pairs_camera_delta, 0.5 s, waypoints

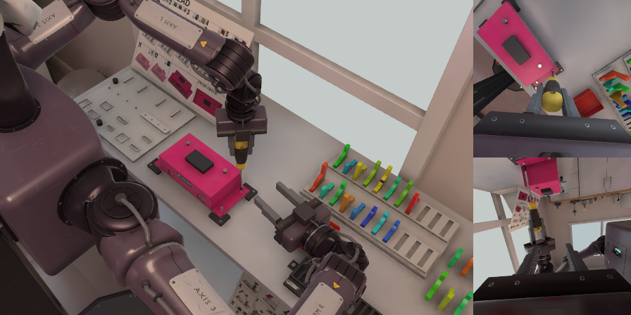R 71 79 971, -62 -57 54, -78 45 -43, 50. L 10 -20 1106, 0 63 77, 100 -8 6, 31. Base. Camera 1038, 0 -63 -77

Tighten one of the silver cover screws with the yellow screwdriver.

R: position x=+0 y=+0 z=+0 | L: position x=+3 y=+0 z=-1 rotation rx=+0.0 ry=-41.4 rz=-50.3 grip=-31 | base forward=+0 left=+0 turn_left=+0.0
